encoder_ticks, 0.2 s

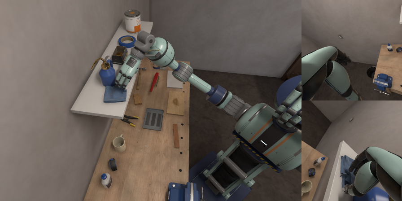R joints 129 59 -74 53 86 -96 -41, 541 -559 592, 24 -27 -93, 86 51 8, 34, tips 15 23 124, 21 71 125, 4 72 125, -13 72 122. L joints 170 -8 -105 31 131 -116 42, 314 -31 790, 0 0 -100, -100 0 0, 96, tips 15 12 123, 21 -106 124, 4 -106 125, -13 -107 122. Torso joints 491. Camera 783 -28 1144, -38 -52 -76, -81 59 0
3513,2716,1211,2653,3030,952,1585,34,15,23,124,21,71,125,4,72,125,-13,72,122,3986,1957,849,2400,3535,734,2531,96,15,12,123,21,-106,124,4,-106,125,-13,-107,122,491

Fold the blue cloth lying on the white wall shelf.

3509,2708,1209,2632,3035,933,1567,34,15,22,124,21,72,125,4,72,125,-13,72,121,3987,1957,850,2399,3536,733,2531,96,15,12,123,21,-106,124,4,-106,125,-13,-107,122,491
